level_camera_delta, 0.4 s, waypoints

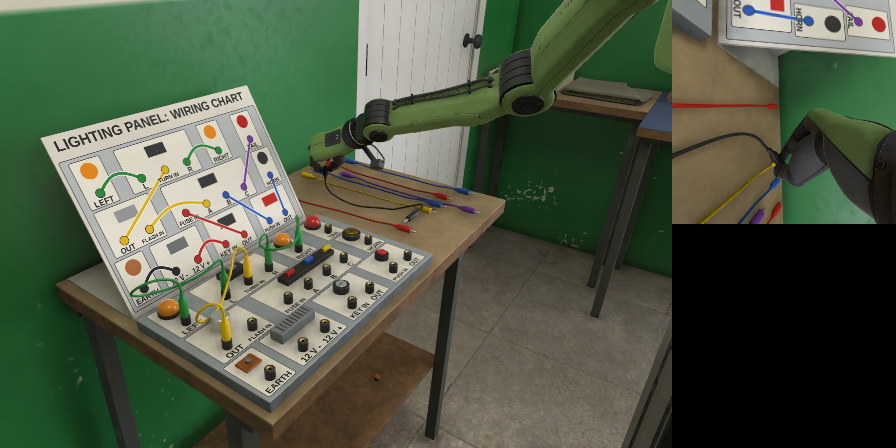R -21 455 1142, -3 73 68, -100 -2 -2, 1, tips 16 36 124, 16 58 125, 7 45 62, -10 44 56. Camera 1332, 0 47 88, 100 -1 0

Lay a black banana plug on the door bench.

R504531499492510499499t502511496i502490496m500500501r500500500
